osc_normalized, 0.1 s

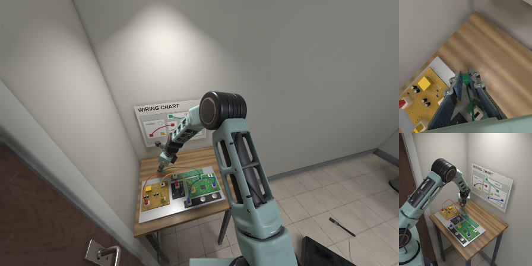R 520 369 64, 11 43 -89, 96 -29 -2, 17. Base. Camera 7 135 718, 80 0 -60, 0 -100 0

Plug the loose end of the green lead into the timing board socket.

[-0.012, -0.036, 0.029, -0.094, 0.032, 0.033, 1.00, 0.000, 0.000, 0.000]
